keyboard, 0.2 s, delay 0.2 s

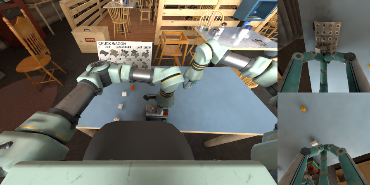R 300 444 395, 0 100 0, 53 0 -85, 0, tips 0 -6 146, 5 3 146, -5 3 146. L 129 471 254, 6 100 1, -51 2 86, 3, tips 0 10 132, 8 -5 132, -9 -5 133. Base. Head 0 52. Camera 1292, 0 79 62, 100 0 0

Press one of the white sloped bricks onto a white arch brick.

R> z35 L> r2 s1 x3 thumb 0 1 1 index 3 -2 3 middle -3 -1 3
